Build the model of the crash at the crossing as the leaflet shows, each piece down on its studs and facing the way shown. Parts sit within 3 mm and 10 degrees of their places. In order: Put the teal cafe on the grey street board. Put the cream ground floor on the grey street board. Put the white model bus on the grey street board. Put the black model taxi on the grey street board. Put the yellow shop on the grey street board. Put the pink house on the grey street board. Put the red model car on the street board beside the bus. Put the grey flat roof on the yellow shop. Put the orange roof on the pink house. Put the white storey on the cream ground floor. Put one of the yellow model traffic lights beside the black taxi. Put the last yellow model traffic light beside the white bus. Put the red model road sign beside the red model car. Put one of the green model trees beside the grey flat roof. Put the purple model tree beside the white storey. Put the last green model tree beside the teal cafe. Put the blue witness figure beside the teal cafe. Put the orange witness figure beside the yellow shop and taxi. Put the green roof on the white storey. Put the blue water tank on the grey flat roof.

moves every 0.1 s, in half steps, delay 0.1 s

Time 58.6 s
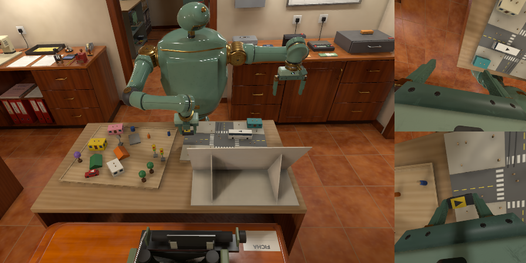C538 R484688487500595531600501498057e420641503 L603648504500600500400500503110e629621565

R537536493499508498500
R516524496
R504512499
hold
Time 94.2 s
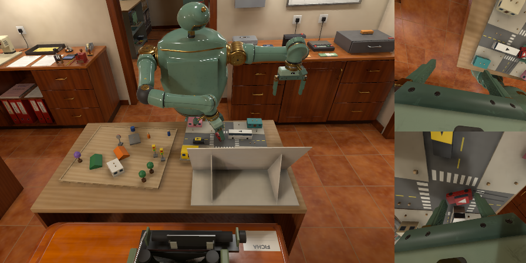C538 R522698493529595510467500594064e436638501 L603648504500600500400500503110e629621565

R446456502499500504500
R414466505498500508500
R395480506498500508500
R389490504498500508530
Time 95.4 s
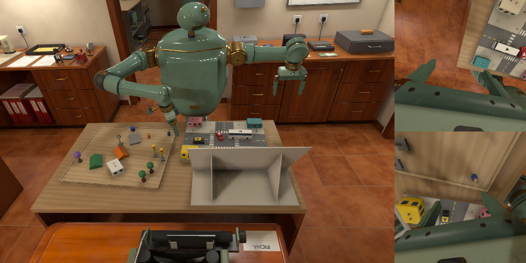C538 R460689496515599504468501595094e386623513 L603648504500600500400500503110e629622565

R385500505497500510500
R385500505497500510500
R385504505499500510500
R387506504499500510500
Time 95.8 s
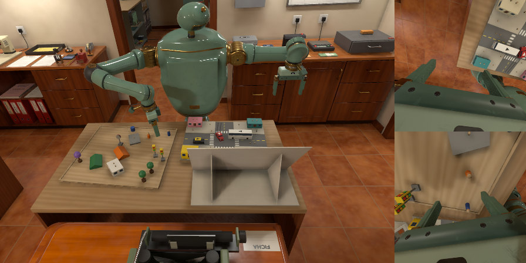C538 R436689497508600502468501595094e371620527 L603648504500600500400500503110e629622565

R389512504497500510500
R391518505497500510500
R414528505497502510500
R444536502
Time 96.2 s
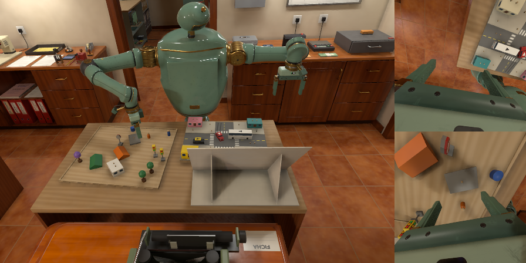C538 R414692499502600500468500595094e360619543 L603648504500600500400500503110e629621565

R471530501499500504500
R487514501
hold
R500500500
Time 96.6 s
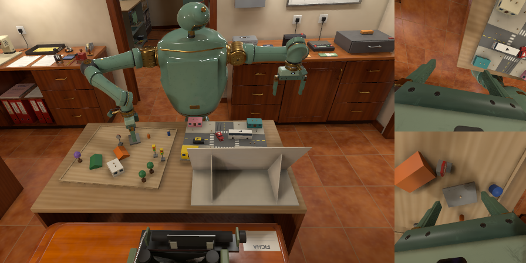C538 R408697499500600500469500595094e358621547 L603648504500600500400500503110e629621565

hold
hold
hold
R499506502
R501514502
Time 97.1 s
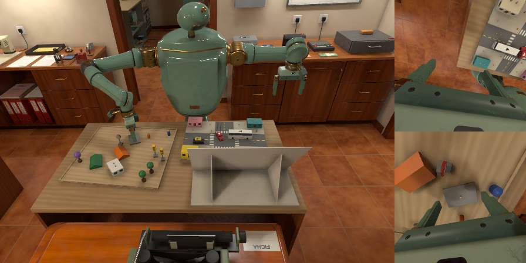C538 R408697499500600500469500595094e358621547 L603648504500600500400500503110e629621565

R502524501
R500528500
R500522500
R499512502
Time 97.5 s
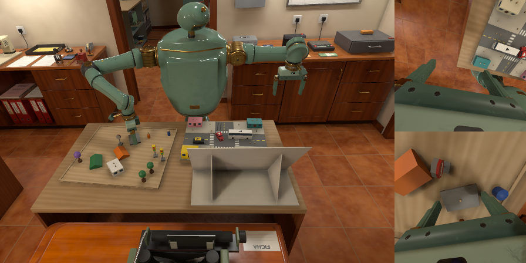C538 R408702499500600500469500595094e359623546 L603648504500600500400500503110e629621565

R500506500
hold
hold
R499498502500500500477
hold
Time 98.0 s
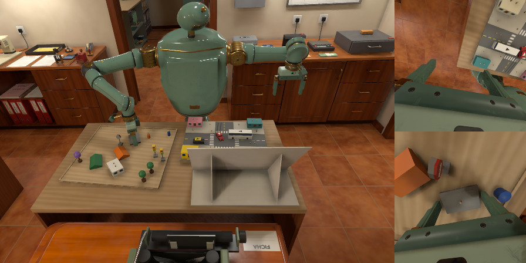C538 R408703499500600500469500595094e359623545 L603648504500600500400500503110e629621565

hold
hold
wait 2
R500486500
R502470501
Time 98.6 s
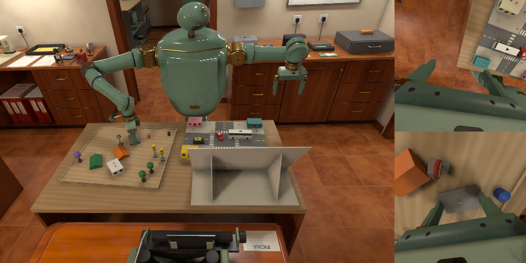C538 R408703499500600500469500595081e359623545 L603648504500600500400500503110e629621565

R509446496500496500500
R521426491500490500500
R544428481502480501500
R564440469502472501500
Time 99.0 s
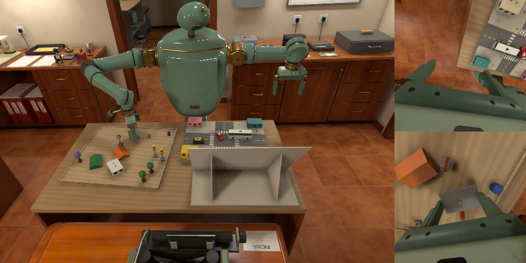C538 R410693498500600500465500594081e359620545 L603648504500600500400500503110e629621565

R576460462500466500500
R581476459500464500500
R583490460500464500500
R583496460498464499500
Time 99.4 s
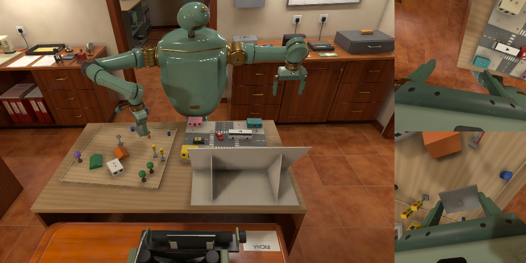C538 R426683490500600500444499583081e368615530 L603648504500600500400500503110e629621565

R582498461499464498500
R582498461501464498500
R581500459500464500500
R581500459498464499500
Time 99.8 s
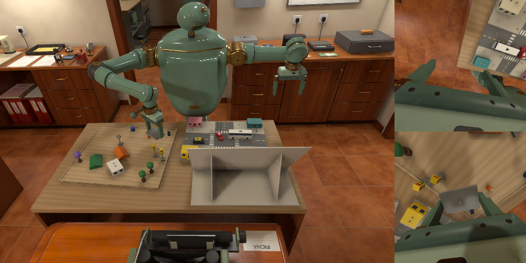C538 R443683481500600501424499565081e382614516 L603648504500600500400500503110e629621565

R583500460498464499500
R582498461498464499500
R580500461498464499500
R581500459499464498500
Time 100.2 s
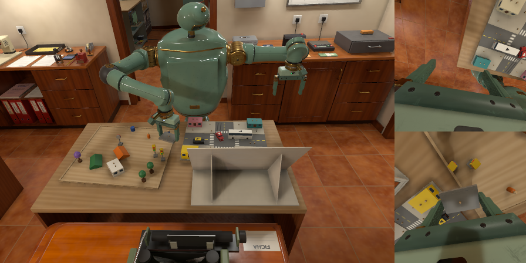C538 R461683472499600501409499542081e399613506 L603648504500600500400500503110e629621565

R578500460499464498500
R574502463498466499500
R557510471498474499500
R538514481500482500500
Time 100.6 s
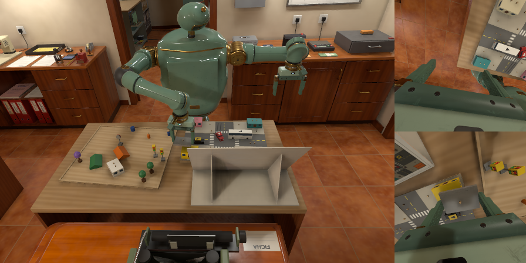C538 R478683463500600500401500517081e418614500 L603648504500600500400500503110e629621565

R517512490
R503506497498498499500
R498502499
hold
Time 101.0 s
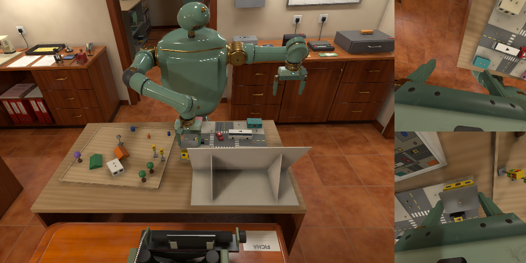C538 R483686461500600500400500509081e424616500 L603648504500600500400500503110e629621565

hold
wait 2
R500506500
R500512500
R500512500
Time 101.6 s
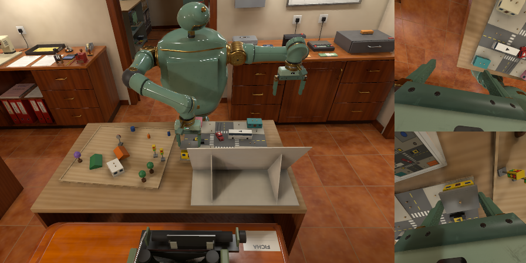C538 R483686461500600500400500509081e424616499 L603648504500600500400500503110e629621565

R500508500
R499508502
R499508502
R499510502
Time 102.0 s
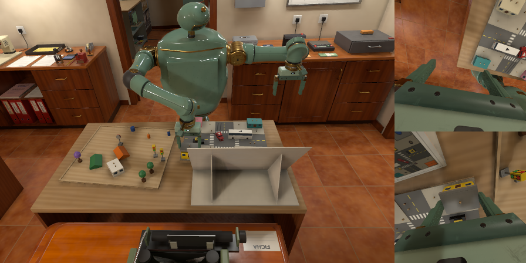C538 R483689460500600500400500509081e424618499 L603648504500600500400500503110e629621565

R500512500
R500510500
hold
hold
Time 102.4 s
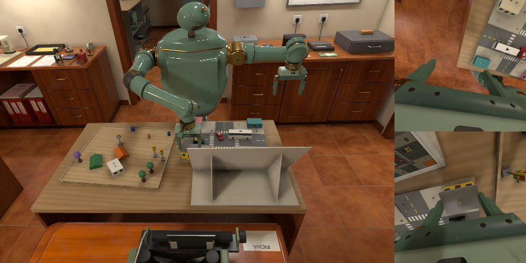C538 R483690461500600500400500509081e424619499 L603648504500600500400500503110e629621565

R500502500500500500514
R500502500500500500513
hold
hold
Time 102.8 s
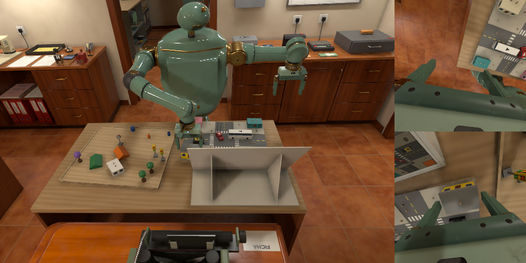C538 R483691460500600500400500509095e424619499 L603648504500600500400500503110e629621565

R499490502
R498478501
R483464504502504501500
R459452506504512499500
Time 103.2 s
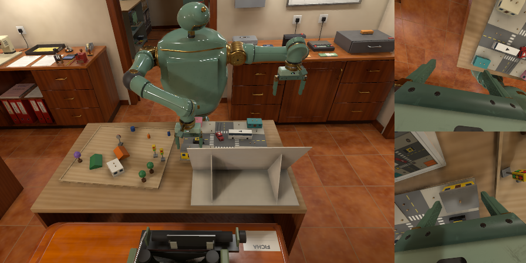C538 R483689461500600500400500509094e424618499 L603648504500600500400500503110e629621565

R434454508506520500500
R410474512511526499500
R395490514513530497500
R391496515511532497500
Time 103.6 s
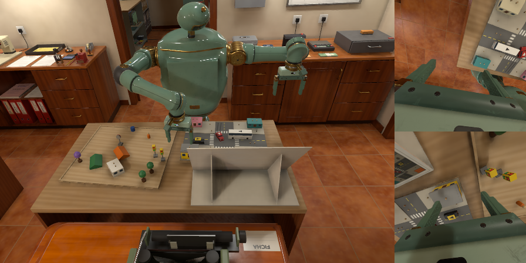C538 R470681462501600504403500522094e412612502 L603648504500600500400500503110e629621565

R391498515511532497500
R393500516511532497500
R393500514511532497500
R393500514511532497500
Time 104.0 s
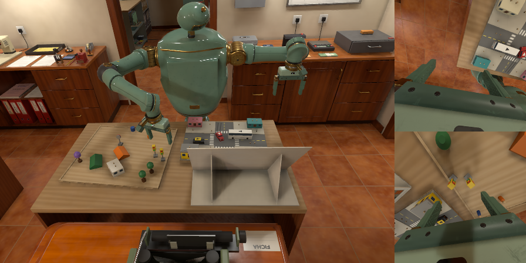C538 R447680466506599511411501545094e393613509 L603648504500600500400500503110e629621565

R393500514510532494500
R393500514510532494500
R395502514510532494500
R398508513508532492500
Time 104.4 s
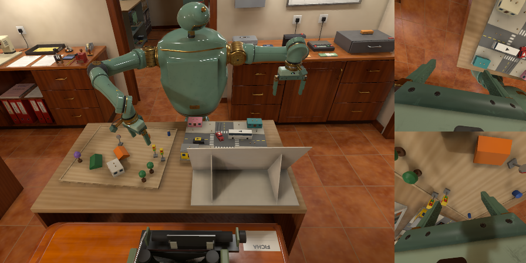C538 R424680469514598516424501565094e378614520 L603648504500600500400500503110e629622565

R402520512508528492500
R409536509508526494500
R432546507505520495500
R462548505503512497500
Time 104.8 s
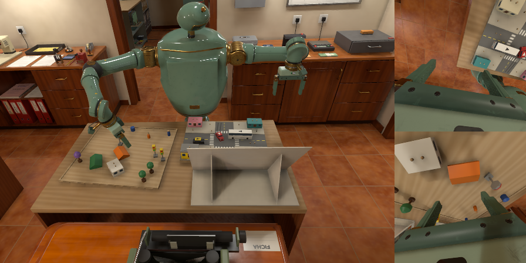C538 R403685471524596518440500580094e369617529 L603648504500600500400500503110e629621565

R483538502500506500500
R496518501
hold
hold
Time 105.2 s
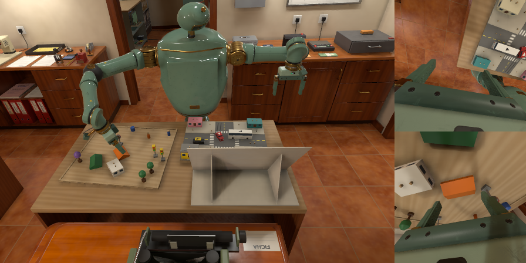C538 R398692472526595517445500583094e368621530 L603648504500600500400500503110e629621565

hold
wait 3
R499510502
R499522502
R500536500
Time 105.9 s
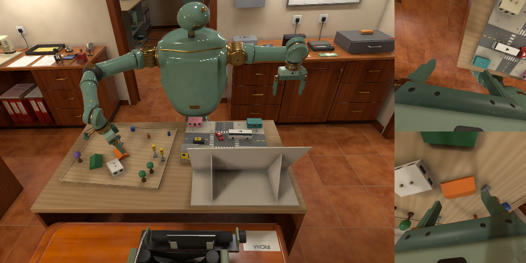C538 R398693472526595517445500583094e368622530 L603648504500600500400500503110e629621565

R500540500
R502534501
R500520500
R499508502
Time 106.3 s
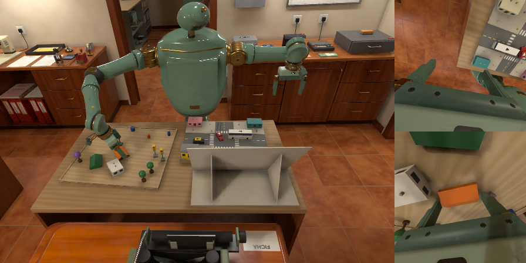C538 R398701472526595517445500583094e369625529 L603648504500600500400500503110e629621565

hold
R500500500
R498500499500500500478
hold
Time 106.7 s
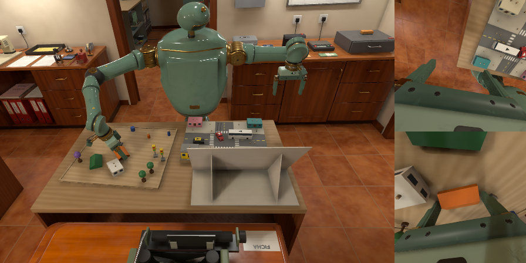C538 R398702472526595517445500583094e369626529 L603648504500600500400500503110e629621565

hold
hold
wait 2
R500484500
R501464502
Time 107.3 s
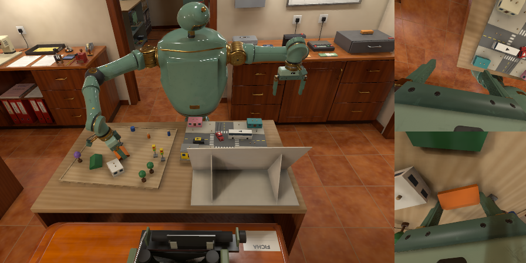C538 R397702472526595517445500583082e369626529 L603648504500600500400500503110e629621565

R505434503
R511414507500498500500
R523418514500494500500
R539440525502488501500
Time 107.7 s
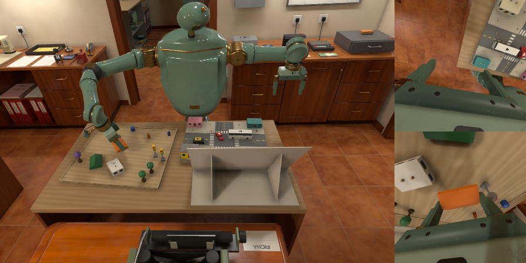C538 R399688473525595516444501583082e367620531 L603648504500600500400500503110e629621565

R563468537502482501500
R581490548501478498500
R591498555501474498500
R596498558501472498500
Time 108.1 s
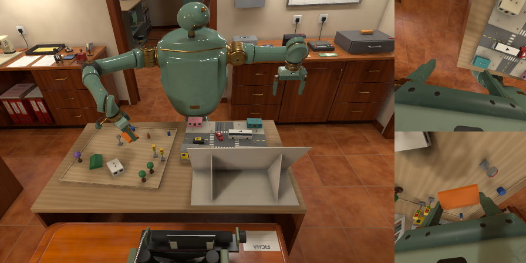C538 R414682481523595520433500574082e366617532 L603648504500600500400500503110e629621565

R598500559502472501500
R598500559502472501500
R597500556501474498500e532496463
R596500558501474498500
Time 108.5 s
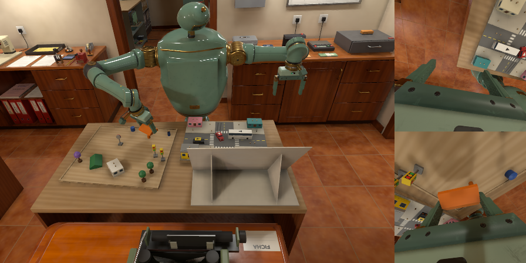C538 R435682493517595525419499559082e371617527 L603648504500600500400500503110e629621565

R596498558501472498500
R599498557501472498500
R597500556501472498500
R598500559501472498500
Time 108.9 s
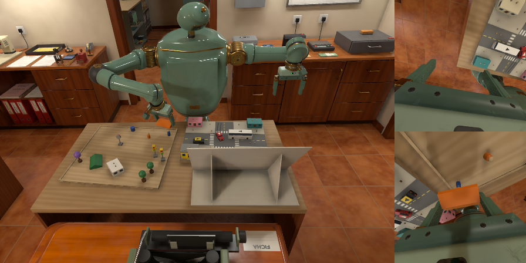C538 R455682505512595528409499541082e381617517 L603648504500600500400500503110e629621565

R597500556501474498500
R597502556501474498500
R595506556501474498500
R590510552501474498500
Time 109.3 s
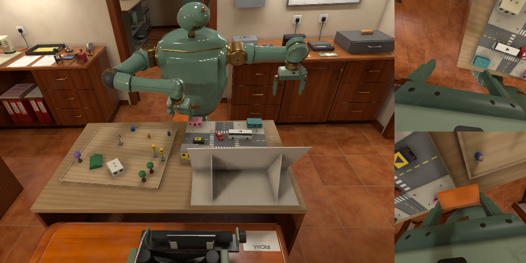C538 R476682516506595530403499522082e399618506 L603648504500600500400500503110e629621565

R572516541501480498500
R549520527501488498500
R523514514501494498500
R507506504
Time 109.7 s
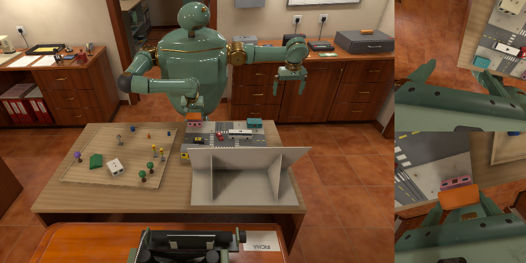C538 R489686524503595531400500509082e416621500 L603648504500600500400500503110e629621565

hold
hold
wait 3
R501506502
R501512504
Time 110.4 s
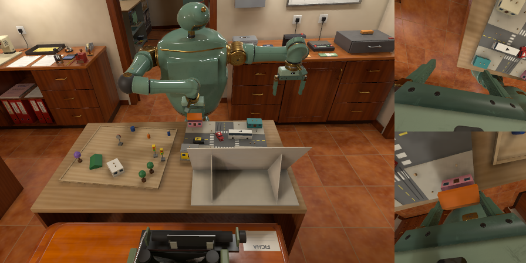C538 R490686524503595531400500509082e417622500 L603648504500600500400500503110e629621565

R501512502
R499508502
R500506500
R500508500
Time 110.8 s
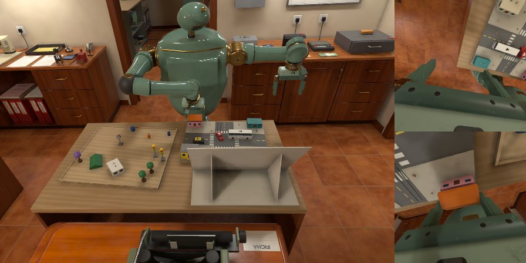C538 R490689524503595531400500509082e418623500 L603648504500600500400500503110e629621565

R500510500
R499512502
hold
hold
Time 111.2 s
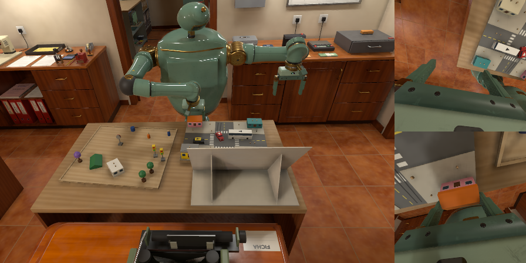C538 R490691524503595531400500509082e418625500 L603648504500600500400500503110e629621565

R500498500
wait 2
R499500502
R499500502500500500514
R499500502500500500513
hold
